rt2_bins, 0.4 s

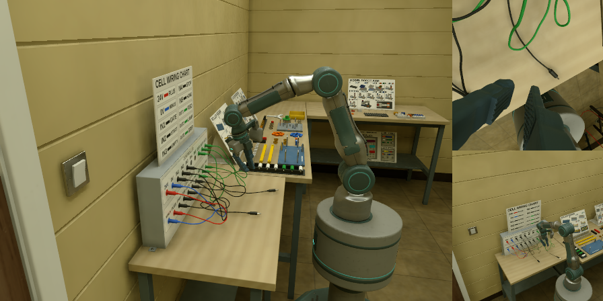R 462 54 157, -26 -21 -94, -54 -78 32, 19. Base. Camera 125 1365 716, 30 -89 -34, -95 -32 0

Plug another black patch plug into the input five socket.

0 104 101 103 121 129 229 201 128 128 128
